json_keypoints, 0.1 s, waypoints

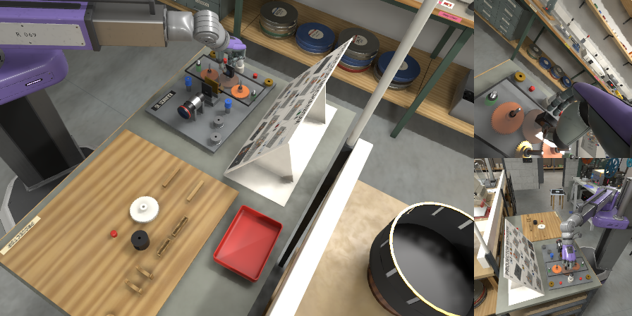R 346 642 83, 8 3 -100, -32 95 0, 25, tips 15 27 122, 24 67 123, 6 67 123, -9 31 78, -19 32 70. Base. Camera 1033 111 842, -42 37 -83, 59 80 6
{"arm": {"points": [336.1, 639.0, 203.0, 353.5, 620.8, 83.6, 339.0, 663.3, 83.4], "thumb": [15.3, 27.5, 121.6], "index": [23.7, 67.5, 122.7], "middle": [6.2, 67.3, 122.7], "ring": [-8.7, 31.0, 78.0], "little": [-18.6, 32.4, 70.4]}, "base": [0.0, 0.0, 0.000]}

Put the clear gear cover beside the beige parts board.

{"arm": {"points": [338.1, 639.5, 195.5, 352.4, 627.5, 75.9, 342.1, 657.3, 75.8], "thumb": [15.3, 33.1, 121.6], "index": [23.7, 61.4, 122.7], "middle": [6.2, 58.5, 122.7], "ring": [-8.7, 30.8, 77.4], "little": [-18.2, 32.7, 71.1]}, "base": [0.2, 0.0, 0.000]}
